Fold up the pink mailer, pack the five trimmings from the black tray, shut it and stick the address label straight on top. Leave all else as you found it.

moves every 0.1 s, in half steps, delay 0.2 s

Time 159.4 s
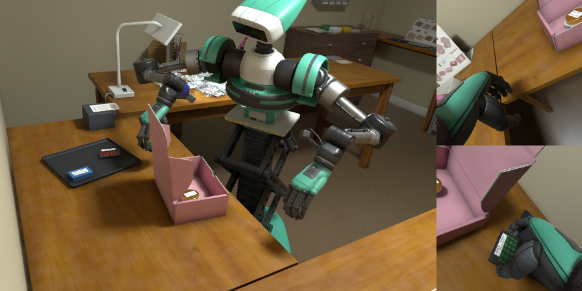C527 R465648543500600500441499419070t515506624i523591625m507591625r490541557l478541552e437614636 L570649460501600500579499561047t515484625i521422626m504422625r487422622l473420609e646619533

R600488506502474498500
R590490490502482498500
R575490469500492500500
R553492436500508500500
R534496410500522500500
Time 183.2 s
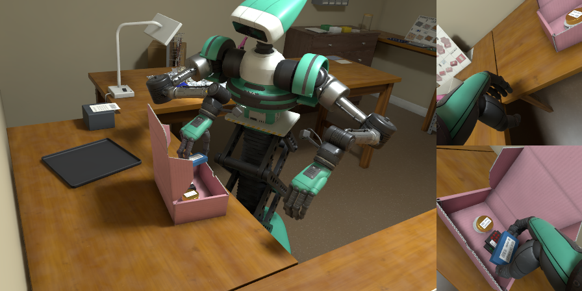C527 R495646512501600500424501435065t515506625i523586626m506586625r490542556l478542551e459617592 L570649460501600500579499561047t515484625i521422626m504422625r487422622l473420609e646619533

R471540483500516500500
R479546489498506500500
R486546495
R494542498e498512506
R498534500e498508504
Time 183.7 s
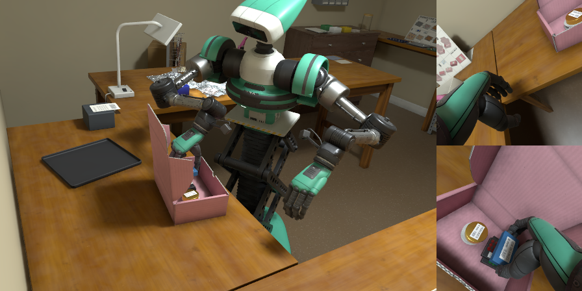C527 R488657508500600500415500447065t515506625i523586626m506586625r490542556l478542551e462621591 L570649460501600500579499561047t515484625i521422626m504422625r487422622l473420609e646619533

R500520500
hold
hold
hold
Rt500513500i500494500m500493499r500501500 L515492485493500512500
R502500502t500505500i500498500m500498500 L529484471483500523500
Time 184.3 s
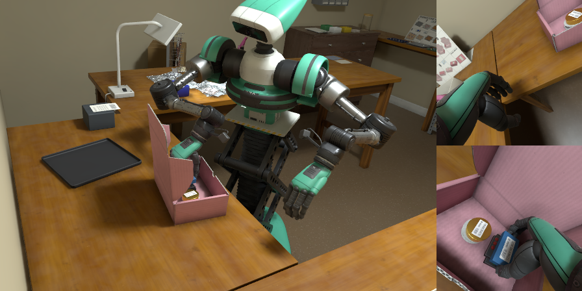C527 R488661507500600499415500447065t515506625i523586626m506586625r490542556l478542551e462622592 L570649460501600500579499561047t515484625i521422626m504422625r487422622l473420609e646619533

Rt500499500i500501500m500501500r500499500 L536482464479500527500
R502498502t500499500i500501500m500501500r500499500 L536486464477500527500
R502494502t500498500i500502500m500502500 L536486464477500529500
R504484502t500498500i500503500m500502500 L534486464479498527500
R514454505t500495500i500506500m500507500r500500501l500499501 L523490477489498517500
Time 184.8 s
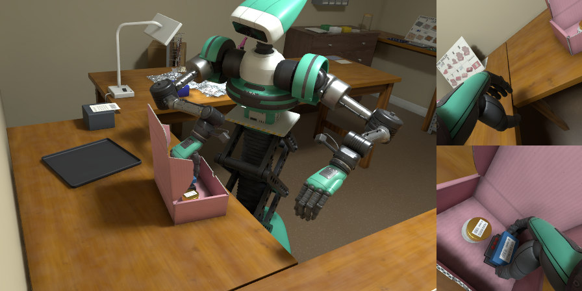C527 R488661508500600500415500447068t515504624i524588626m506588625r490542556l478542551e461622592 L577646451480597484577525559047t515484625i521422626m504422625r487422622l473420609e656615540

R527428513t500494500i500507500m500508500r500498503
R531432519500488500500m500506500r500499506l501498505
R529452523502476500500l501499504 L500500502
R525472525502468500500r500500503l501498504e477488515
R523482527500464500500r500500502l500500504
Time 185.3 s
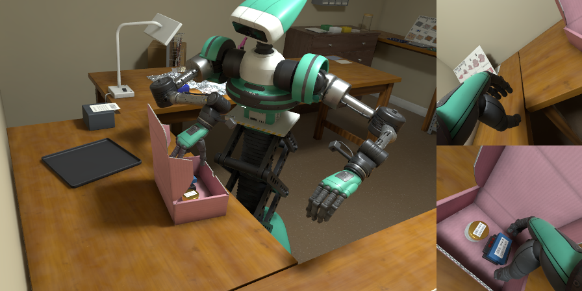C527 R494648511500600499419500442083t515498624i524596626m506596625r490540561l478540554e461618591 L581644447471593477573537558047t515484625i521422626m504422625r487422622l473420609e657615542

R519490523496462502500r500500502
R517494517494462502500r500500502l501500502
R517496511492462504500r500500502l501500501
R516496509488464507500r500500502
R516498509488464507500
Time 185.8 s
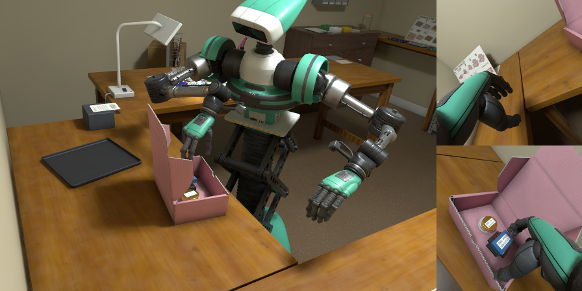C527 R499644516498600497443496418084t515497624i524596626m506596625r490540564l479539559e454617597 L581644447471593478573537558047t515484625i521422626m504422625r487422622l473420609e657615542

R514500509488466507500 L500500500498500500500
R508500506492478504500
hold
L500498500
hold
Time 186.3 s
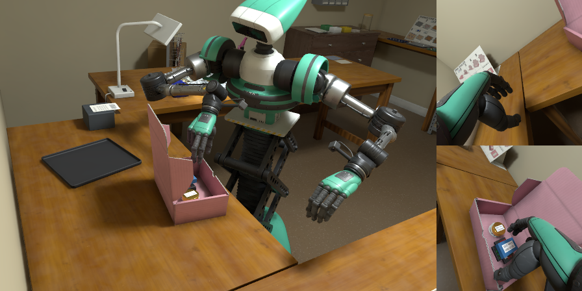C527 R502644518495599487467486407084t515497624i524596626m506596625r490540566l479539559e450618603 L581644447471593477573537557047t515484625i521422626m504422625r487422622l473420609e657615542

hold
B499503493
B496509480
B493516466
B491522455
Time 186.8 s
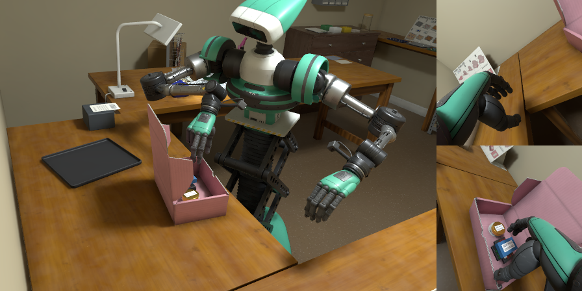C527 R501644519495599487464486408084t515497624i524596626m506596625r490540566l479539559e451618606 L577644447470593478575537555047t515484625i521422626m504422625r487422622l473420609e657615539

B490528444
B489532434
B488535428
B487536426
B487536425
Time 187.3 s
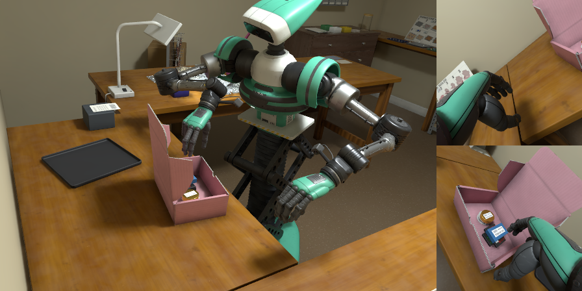C527 R495644531492599488445486418084t515497624i524596626m506596625r490540566l479539559e465618626 L554644444466593485585537538047t515484625i521422626m504422625r487422622l473420609e651615517

B487535428
B488533433
B490528442
B491523452
B493517465
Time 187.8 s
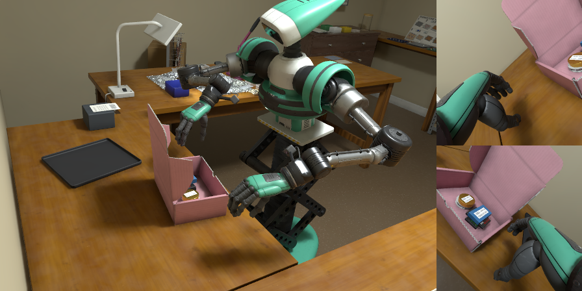C527 R491644546489599491426486434084t515497624i524596626m506596625r490540566l479539559e486618646 L527644447463593494591538516047t515484625i521422626m504422625r487422622l473420609e639615494

B496510478
hold
hold
hold
hold
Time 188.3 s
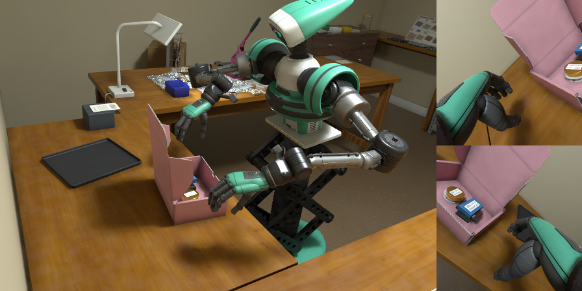C527 R491644551489599491422486440084t515497624i524596626m506596625r490540566l479539559e492618651 L518644449463593496592537509047t515484625i521422626m504422625r487422622l473420609e634615488

hold
L480464499497494512500t500504500i500497500m500496500r500497500l500496500
L458428500495488526500t500509500i500491500m500491500r500491500l500491500
L448412504493484532500t500514500i500486500m500486500r500486500l500488498
L446412506493484532500t500517500i500484500m500484500r500484500l500487496
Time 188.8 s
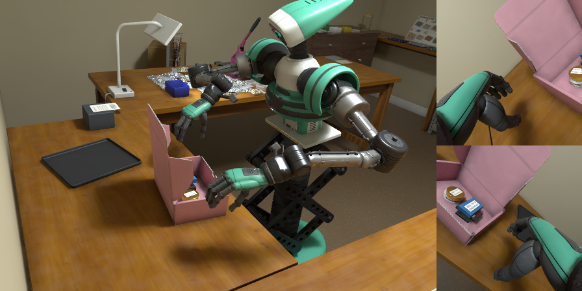C527 R491644551489599492422486439084t515497624i524596626m506596625r490540566l479539559e492618651 L514636449455589493588546512054t515487625i521418626m504418625r487418622l473415609e633615487

L444410506493486532500i500488500m500488500r500488500
L444410506493486532500i500494499l499494498
L444416512493486532500
L443428525491486530500t500501500
L442454551491488526500
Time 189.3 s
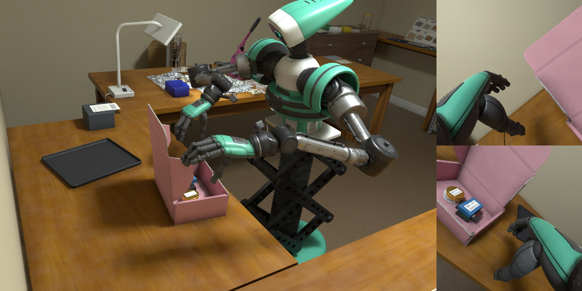C527 R491644551489599492422486439084t515497624i524596626m506596625r490540566l479539559e492618651 L498612451433572481569570520088t515504625i521402625m504402625r487401622l472401605e624621487

L443476573493488522500
L444490583493490518500
L446496582493492516500
L450502580493496514500
L455508578494498510500
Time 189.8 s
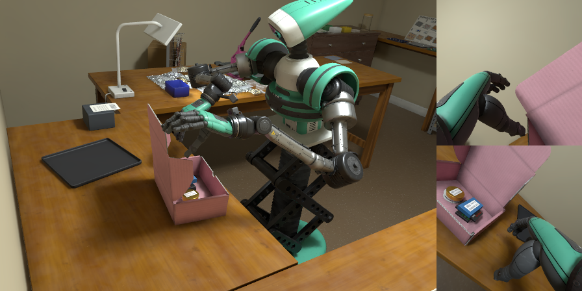C527 R491644551489599492422486439084t515497624i524596626m506596625r490540566l479539559e492618651 L483605468423556470552583521089t515505625i521402625m504402625r487401622l472401605e605641497

L459514574
L465520564498500504500
L474532539
L485542515498500504500
L494536502495500516500
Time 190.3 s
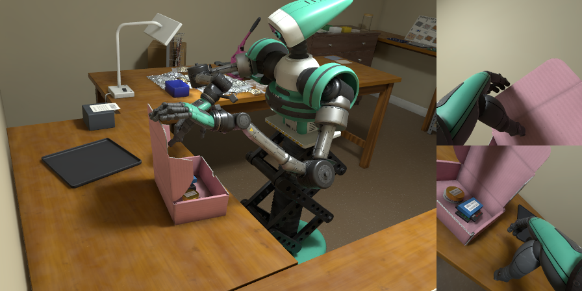C527 R491644551489599491422486439084t515497624i524596626m506596625r490540566l479539559e492618651 L473609485420551468547586519089t515505625i521402625m504402625r487401622l472401605e594652511

L502526500489500527500
L506524502487500533500i500505502
L508522502487500533500i500508503
L512528503487500533500i500510503l501504502
L518536505487498531500i500512503
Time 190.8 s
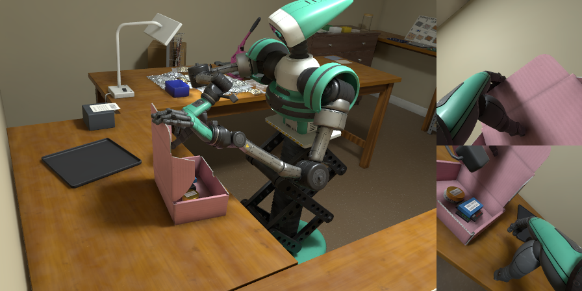C527 R491644551489599491422486439084t515497624i524596626m506596625r490540566l479539559e492618651 L473613487410526465524596510093t515505625i521394623m504402625r487400622l472398604e595661525

L526550509495498512500t500497501i500510503m500501500l500501501
L531562513504498492500t500493501i500511503m500502500
L529570511511500475500t500491501i500514504m500503500r501503501l500501501
L526558509515500469500t500491501i500513504m500503500l500502501
L524552509514500465500t500506498i501505501m500499500
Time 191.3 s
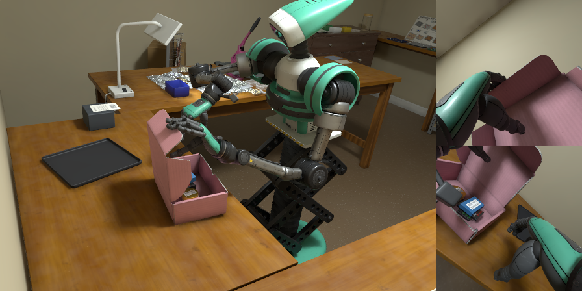C527 R491644551489599491422486439084t515497624i524596626m506596625r490540566l479539559e492618651 L481622490409520464518598507084t515499626i520397624m504403625r487400622l472399604e603667536

L522548507514500465500t500509498i501502500l500502501
L514534503509500478500i501502500
L504518500504500490500
Lt500501500i500505501
hold
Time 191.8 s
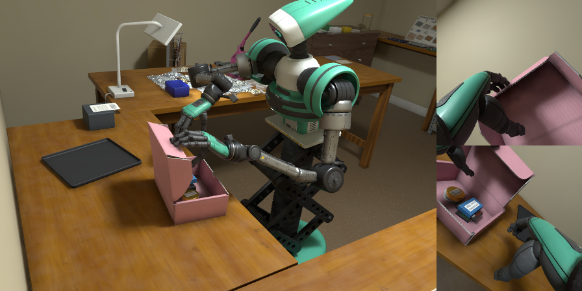C527 R491644551489599491422486439084t515497624i524596626m506596625r490540566l479539559e492618651 L486631492415541466538591515091t515505624i521399625m504399625r488400622l472401605e612665530

Lm499504500
Li500506501m499504501
L498490498506500490500t500494500i500503501m500501501r500504500l500502501
L500464496511500475500t500488500r500510500l500507503
L500442496515500467500t500488500r500511500l500508503
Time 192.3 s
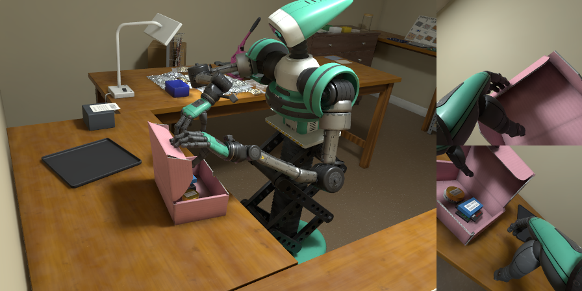C527 R491644551489599491422486439084t515497624i524596626m506596625r490540566l479539559e492618651 L486631492417544466541590517088t515504624i521401625m504400625r488402622l472402605e612665528

L500436498514500463500t500488500i500501500r500498500l500509503
L500436498514502463500t500488500m500499500l500510501
L500436498514502463500t500499500r499498500l500505501
L500438500514500463500t500494500i500506501m500503500r500499500l500493498
L502438502514500465500t500494500i500507501m500505500
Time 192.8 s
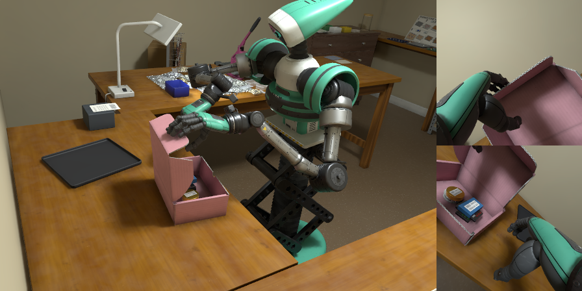C527 R491644551489599491422486439084t515497624i524596626m506596625r490540566l479539559e492618651 L487616491435571474566570527071t515486624i521402625m504400626r488404622l472416609e602649505

L500442498514500465500t500498500i500504500m500503500r500503500l500505500
L494448496514500463500t500499500i500506500m500507500r500510499l500514501
L488456493514500463500t500499500i500509500m500511500r500510499l500513501
L484464493514500465500i500510500m500511500r500511500
L480472491514500465500i500509500m500512500r500512500
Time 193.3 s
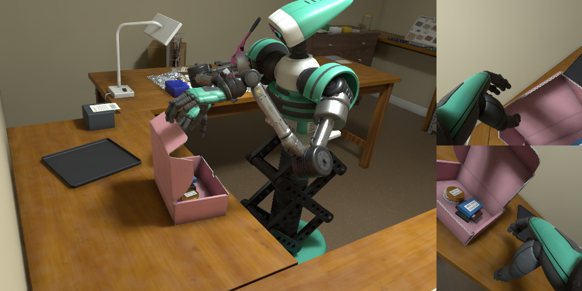C527 R491644551489599492422486439084t515497624i524596626m506596625r490540566l479539559e492618651 L486602491463592485585540534057t515483624i521413626m504409626r488412621l472421609e582630498

L473478489514500465500t500499500i500509500m500512500r500506500l500501500
L467488487514500465500t501489498i500505499m500503499r500503500l500498500
L465498488512500465500t500501500i500503499m500502499r500502500l500501500
L463508486513500469500t500499499i500504499m500502499r500503500l500501500
L463518484511500473500t499505501i500501500m500504500
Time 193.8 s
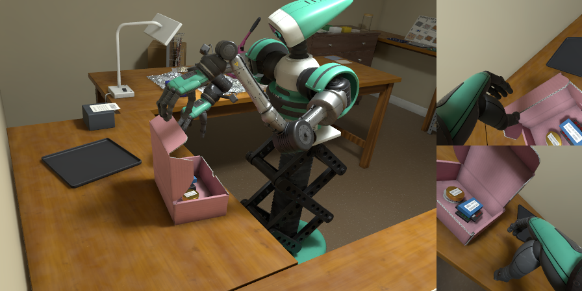C527 R491644551489599492422486439084t515497624i524596626m506596625r490540566l479539559e492618651 L480598488495600498593505537039t516476624i521424625m504421625r488422622l472422609e565610501

L467530485509500478500
L471538487505500482500
L482546493503498486500
L496550502502498492500
L506554506502500496500
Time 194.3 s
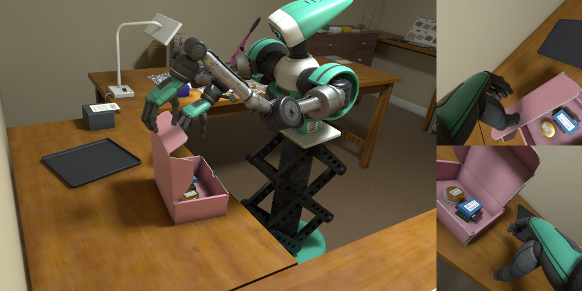C527 R491644551489599492422486439084t515497624i524596626m506596625r490540566l479539559e492618651 L473606486516598507591483536041t515481625i521426625m504425625r488424621l472423609e557599508

L510552508502500496500
L518544509
L531528513
L541518516500500502500t502498499
L547516518500500504500
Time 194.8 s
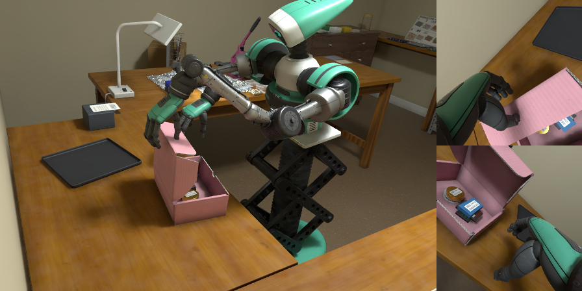C527 R491644551489599491422486439084t515497624i524596626m506596625r490540566l479539559e492618651 L477617488519598508591479536042t514482625i521425625m504425625r488425621l472423609e560609505

L547518518498500506500t502499500
L545522518496500510500
L543524516495500516500e559556479
L543526516491500520500
L543528514489500525500
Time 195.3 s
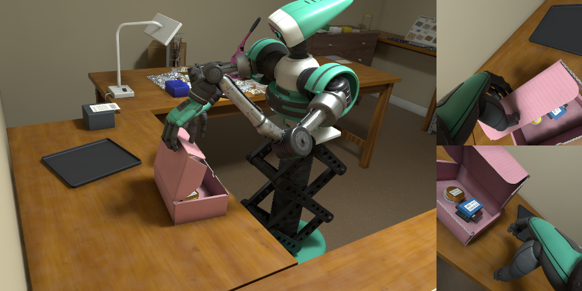C527 R491644551489599491422486439084t515497624i524596626m506596625r490540566l479539559e492618651 L489622493510599505592489537041t515481624i521425625m504425625r488425621l472423609e572623500

L541530514489500527500
L533524511493500522500
L516514505
Li500501500
Lm499501500
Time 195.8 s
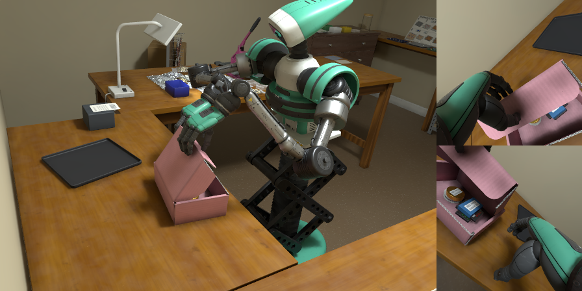C527 R491644551489599491422486439084t515497624i524596626m506596625r490540566l479539559e492618651 L497627496491600497593509537042t516481624i521425625m504425625r488425621l472423609e588635498

Lt499499500
L506510502496500506500t499501500i500499500m499499500r500498500l500498500
L516522507491500520500m500498500
L525532511489500529500i500498500
L529536513487500531500
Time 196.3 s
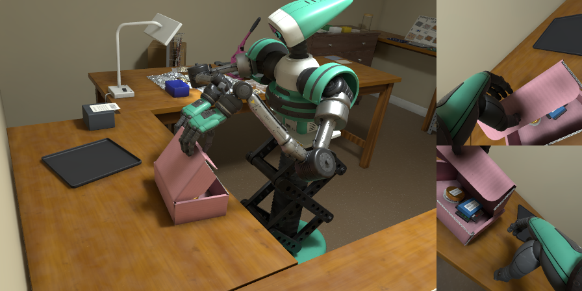C527 R491644551489599491422486439084t515497624i524596626m506596625r490540566l479539559e492618651 L498629496485599494592516536044t515483624i521424625m503424625r488423621l472422609e593638498

L529538511487500531500
L527540511487500533500
L524542509487500533500
L520542509487500531500
L518542509491500524500
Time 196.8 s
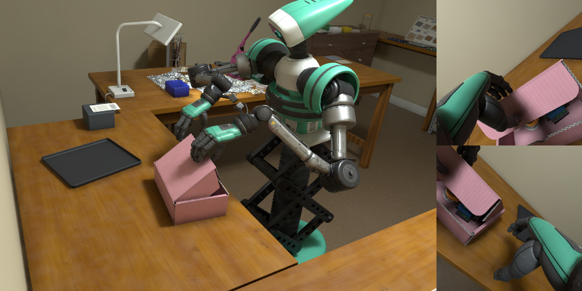C527 R491644551489599491422486439084t515497624i524596626m506596625r490540566l479539559e492618651 L504638499458589484583545533046t515483624i521423625m504423625r488423621l472421609e617649504

L518544509495500514500
L514536505500500498500i500501500
L506520502507500484500m501501500
L500510500511500473500i500501500m501501500r500502500l500501500
L500508500511500469500t501494500i500502500m500501500r500505500l500504500
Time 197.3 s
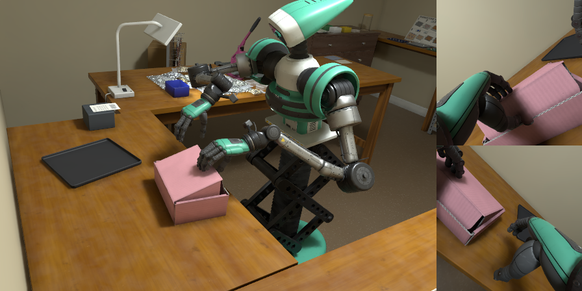C527 R491644551489599491422486439084t515497624i524596626m506596625r490540566l479539559e492618651 L508647500453586482580550532047t515484624i521422625m504422625r488423621l472421609e628652510

L500510500513500469500t500499500i500501500r499500500l500499500
L500510500513500469500t500501500m500502500r500498500l500498500
L500510498513500469500
L500510498513500469500
L500512498513500469500m500503500
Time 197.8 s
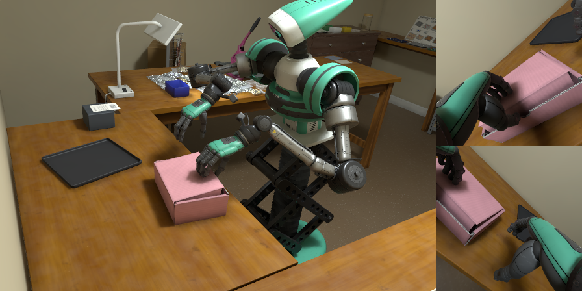C527 R491644551489599491422486439084t515497624i524596626m506596625r490540566l479539559e492618651 L509650501479597492590523536045t515483624i521424625m504422625r488423621l473421609e616648503

L500512500513500471500
L500508500509500478500
hold
L500502500
hold
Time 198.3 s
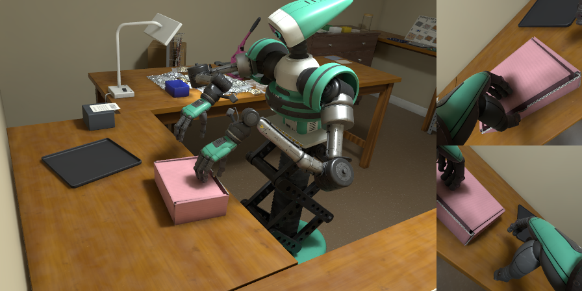C527 R491644551489599491422486439084t515497624i524596626m506596625r490540566l479539559e492618651 L509652501500600500593500537044t515483624i521423625m504424625r488423621l473421609e606645501

Lm500499500
R485500519498502504500t500505500i500495500m500495500 L500492500t500494500i500505500m500505500r500505500l500506500
R460502554493504512500t500511500i500490500m500489500 L500472498t500489500i500511500m500511500r500511500l500511500
R444502581489504519500t500511500i500489500m500488500 L499460488500508500500t500497500i500501500m500501500r500506500l500506500
R440502591489504519500t500511500i500489500m500488500 L497464476500522500500t501486497i500507499m500503499r500506500l500505500
R442502591491504518500t500510500i500489500m500488500e523486613 L496476460500532502500t500498500i500504500m500504500l500503500
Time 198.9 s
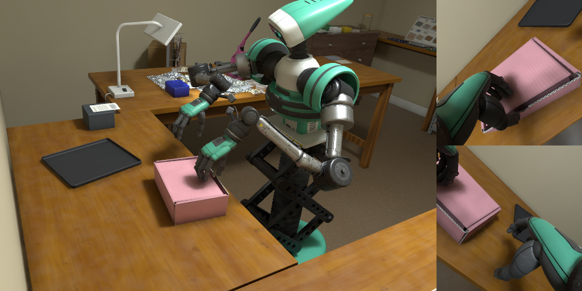C527 R485644558483598488422479441069t515504625i524589626m506589625r490540566l479539559e493619663 L509648500500600500593500536030t515476624i521430625m504432625r488430622l473428609e604643499

R442504587491504520500t500510500i500489500m500488500e531482611 L494486448500536502500t500497500i500504500m500505500r500504500
R442504585489506521500t500510500i500488500m500488500e539480606 L494492444500536502500t500503501m500501500r500502500l500502500
R438504587489506519500t500509500i500488500m500489500 L492496446500536504500t501488497i500506498m500502499
R436504589489504519500t500510500i500494500m500494500 L492496448500536504500t500499500i500502500m500501500
R436502591489504521500t500501499m500498499 L494496448500536502500t500495499i500503500m500502500
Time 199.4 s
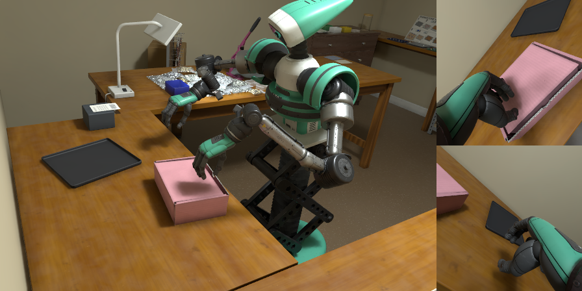C527 R468645581465591480425459448036t515520625i524571626m506570626r490540566l479539559e502614692 L508644488499600501600501507023t515472624i521434625m504434625r488435622l473432609e603638496

R438502591489506521500t501506499i500495499m500495499r500500499l500500499 L494496448500536502500t501490497i500506499m500504499
R438506589491506520500t500503500i500498500m500499500r500500501l500500501 L494496450500538504500t499504501i500499500m500500501
R438508589489504519500t500505499i500497499m500498499r500500499l500500499 L494496450500538504500t499507502i500497501m500499501
R438506589489504519500t500500501i500501500m500502500r500500501l500500501 L494496450500536502500
R438504587489506521500t500501500 L494494450500536502500
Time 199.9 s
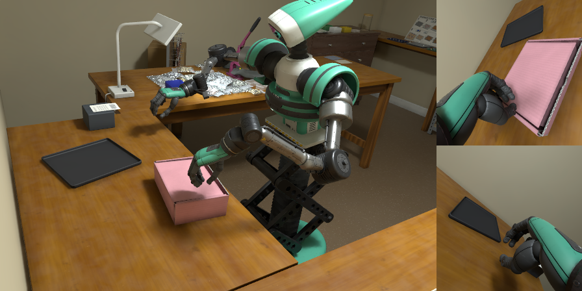C527 R451646605448581474432442456020t515528624i524564625m506563625r490540566l479539559e517605711 L506643475497600502596504473012t516465623i521439624m504437625r488435622l473433609e597632493

R434504585489506521500t500500501m500501501 L494494448498536502500
R434506587489506521500 L494496460498528502500
R436506589489506521500 L497498482498514502500
R438506585489504521500 L500498496
R438508581489504521500 L502498500500500500500
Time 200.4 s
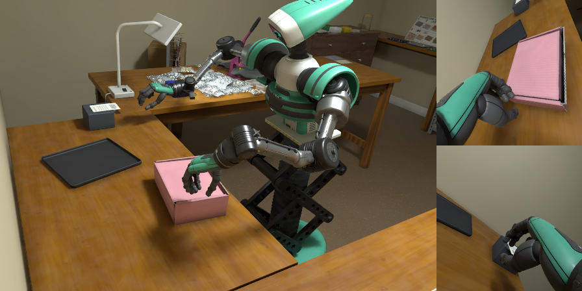C527 R433647628433567469442426465020t515529625i524564625m506565625r490540566l479539560e524599717 L504642463496600503584505446021t515471624i521436626m504436626r488435622l473433609e586623492

R440520557487504521500
R445540518487502523500
R460542494489502519500
R482524491494502510500
hold
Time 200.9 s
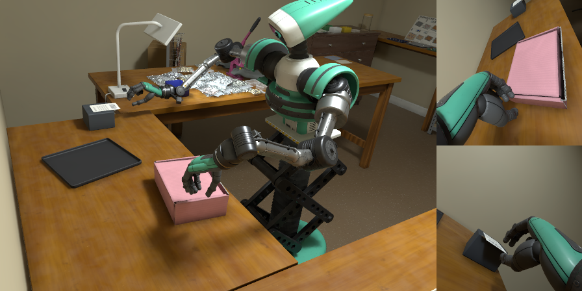C527 R417652642421550465457413475020t515529625i524564625m506565625r490540566l479539560e519608712 L504642463496600503583505445021t515471624i521436626m504436626r488435622l473433609e586623492

L502498500
hold
hold
hold
L498500500
